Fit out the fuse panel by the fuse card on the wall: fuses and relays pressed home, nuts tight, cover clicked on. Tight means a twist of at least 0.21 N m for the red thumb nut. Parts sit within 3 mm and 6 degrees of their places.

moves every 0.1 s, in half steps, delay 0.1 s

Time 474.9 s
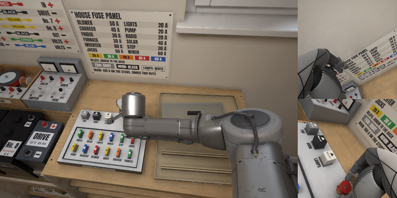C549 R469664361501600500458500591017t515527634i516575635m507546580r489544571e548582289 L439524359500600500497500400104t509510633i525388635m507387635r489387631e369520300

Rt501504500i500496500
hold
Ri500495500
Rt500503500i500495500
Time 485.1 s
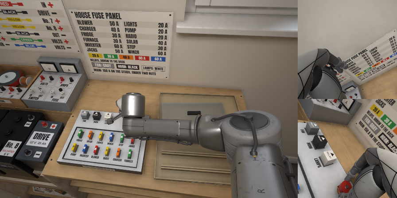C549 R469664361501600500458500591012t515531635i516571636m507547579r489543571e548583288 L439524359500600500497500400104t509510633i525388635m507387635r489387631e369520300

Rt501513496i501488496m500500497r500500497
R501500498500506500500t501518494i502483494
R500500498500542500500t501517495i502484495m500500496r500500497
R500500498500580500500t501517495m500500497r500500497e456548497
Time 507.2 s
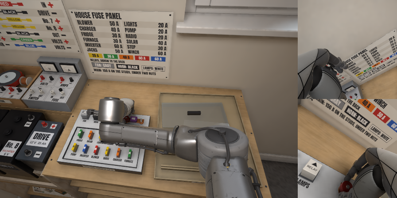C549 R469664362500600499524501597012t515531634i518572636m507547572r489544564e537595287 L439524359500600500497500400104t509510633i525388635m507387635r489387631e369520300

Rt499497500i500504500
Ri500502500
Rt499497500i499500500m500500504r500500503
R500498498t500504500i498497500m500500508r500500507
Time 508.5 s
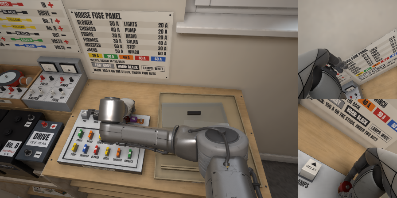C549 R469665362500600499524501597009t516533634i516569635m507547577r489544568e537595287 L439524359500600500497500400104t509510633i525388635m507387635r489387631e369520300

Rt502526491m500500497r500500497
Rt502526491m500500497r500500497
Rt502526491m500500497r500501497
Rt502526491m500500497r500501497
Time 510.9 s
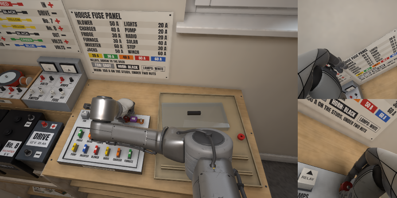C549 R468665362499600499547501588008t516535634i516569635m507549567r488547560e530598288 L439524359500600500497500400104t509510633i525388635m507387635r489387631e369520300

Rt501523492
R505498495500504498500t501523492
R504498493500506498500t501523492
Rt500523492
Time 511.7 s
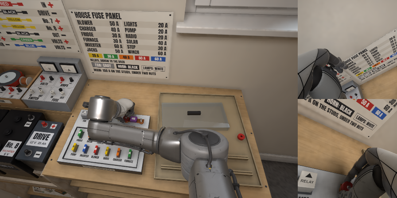C549 R468665362500600500552500585008t516535634i516569635m507549567r488547560e528599288 L439524359500600500497500400104t509510633i525388635m507387635r489387631e369520300

R504498493498504500500t500522492
R504498493498504500500t500522492e493494504
R506498492500506498500t500522492
Rt500522492
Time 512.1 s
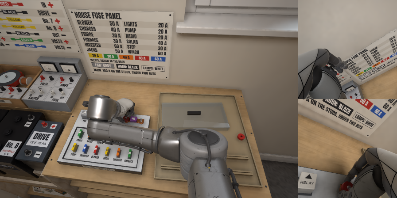C549 R468665362499600499554501584008t516535634i516569635m507549567r488547560e527599288 L439524359500600500497500400104t509510633i525388635m507387635r489387631e369520300

R504498493500506500500t500522492
Rt500522492
R506498492500504500500t500522492
R506498492500504498500t500522492
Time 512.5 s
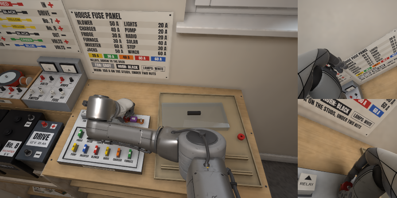C549 R468665362499600500556501583007t516535634i516569635m507549567r488547560e527598288 L439524359500600500497500400104t509510633i525388635m507387635r489387631e369520300

R504498493500506498500t500522492
R504498493498506500500t499522492
R506498492498506500500t499522492
Rt499522492
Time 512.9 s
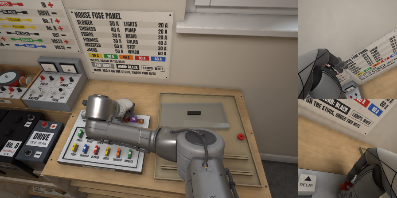C549 R468665362499600499558501581007t516535634i516568635m507549567r488547560e526599288 L439524359500600500497500400104t509510633i525388635m507387635r489387631e369520300

R504498493500504500500t499522492
R504498493500506500500t499522492i504477491
Rt499522492
R505498495500504498500t499522492
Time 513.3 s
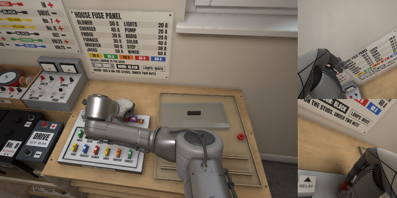C549 R468665362499600499560501580006t516536634i517567635m507549567r488547560e525599288 L439524359500600500497500400104t509510633i525388635m507387635r489387631e369520300

Rt499522492
Rt499522492
R504498493500502500500t499522491
Rt499522491
Rt499522491
R501496498500500500500t499522492
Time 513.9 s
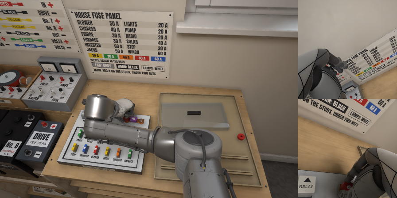C549 R468665362500600500561501579005t516536633i517566635m507549567r488547560e525599288 L439524359500600500497500400104t509510633i525388635m507387635r489387631e369520300

Rt499522492
Rt499522492i504479492
Rt499522492
R501498498500500500500t499522492
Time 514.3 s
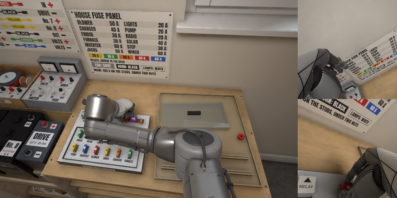C549 R468665362500600500561501579005t516536633i519565635m507549567r488547560e524599288 L439524359500600500497500400104t509510633i525388635m507387635r489387631e369520300

Rt499522492i501480492
Rt499522492
Rt499522492
Rt500523492
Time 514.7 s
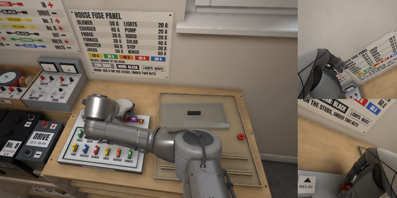C549 R468665363500600500561501580005t516535633i518565635m507549567r488547560e524599288 L439524359500600500497500400104t509510633i525388635m507387635r489387631e369520300

Rt500523491
Rt500516495i502486495
Rt500505499i501496499
Rt500499500i500501500
hold
Ri499500500
Rt500499500i499500500
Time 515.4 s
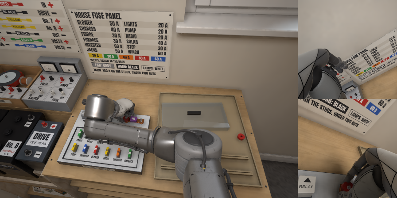C549 R468665363500600499561501580009t516533634i518567635m507549567r488547560e524599288 L439524359500600500497500400104t509510633i525388635m507387635r489387631e369520300

Rt500497500i500503500
Rt499493500i500507500m500500502r500498504
Ri499510500m500498508r500499505
Ri498510500m500498509r500499506
Rm500498508r501499506
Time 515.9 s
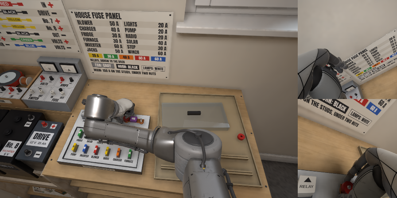C549 R468665362500600499561501580016t515528634i518571635m507548570r488545563e524599288 L439524359500600500497500400104t509510633i525388635m507387635r489387631e369520300

Ri500500501m500500505r501499505
R501498498500494500500i500497501r501498504
R503498495500468500500m500501502
R507498494500440500500
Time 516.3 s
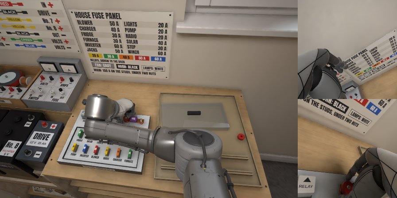C549 R468665362500600499559501580020t515526634i516577636m507547579r489544570e525599288 L439524359500600500497500400104t509510633i525388635m507387635r489387631e369520300

R509498496500426500500r500500501e573474496
R507496496500424502500
R505496497500424502500
R504498499499432502500e548464500
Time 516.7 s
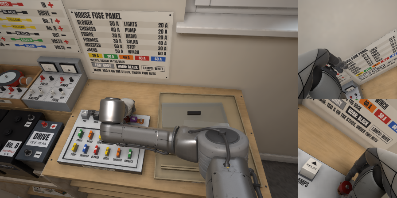C549 R469665362501600499515500599019t515526634i516576636m507547579r490543571e539594287 L439524359500600500497500400104t509510633i525388635m507387635r489387631e369520300

R502496500499458502500
R500494498500484502500
hold
R500498498
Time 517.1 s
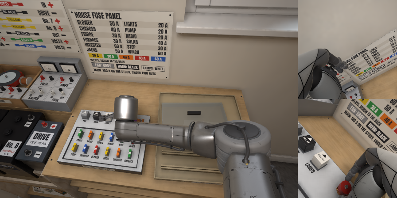C549 R469665362501600499483501598019t515526634i516576636m507547579r490544571e545589287 L439524359500600500497500400104t509510633i525388635m507387635r489387631e369520300

Ri500498500
Rt500501500i500496499
Rt500507499i501490498m500500499r500500498
R499500496t500502501i500496500m500500501r499500500
Rt501503501i500497501
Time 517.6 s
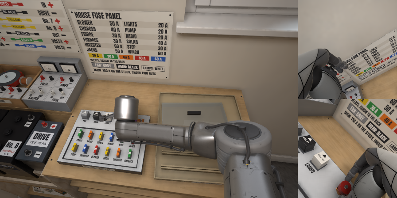C549 R469665362500600499483501598016t515527634i517571635m507547579r490544571e546589287 L439524359500600500497500400104t509510633i525388635m507387635r489387631e369520300

Rt500503499i501496499m500500501r500500501
R500498498t501517495i502483494m500500497r500500498
Rt503528490i505472488r500500497
Rt503530489i505470487m500500496r500500497
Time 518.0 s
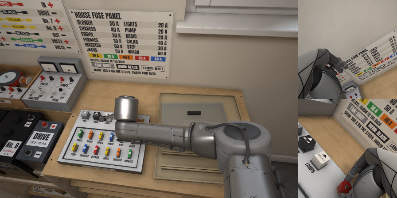C549 R469665362500600499483501599011t515531634i517570635m507547580r489544571e546590287 L439524359500600500497500400104t509510633i525388635m507387635r489387631e369520300

Rt503531488i505469487m500500497r500500497
Rt503530488m500500497r500500497
Rt503530488m500500497r500500497
Rt503530488m500500497r500501497
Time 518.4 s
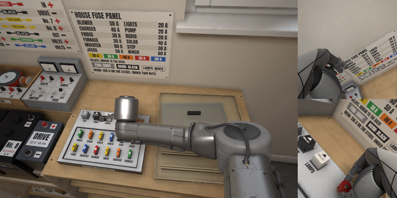C549 R469665362500600499483501599009t516532633i517568635m507547575r489544567e545590287 L439524359500600500497500400104t509510633i525388635m507387635r489387631e369520300

R500496498500500500500t503530488m500500497r500501497
R500496498500506500500t503530488m500500497r500501497
R500496498500512500500t503530488m500500497r500501497
R499496496500516500500t503530488m500500497
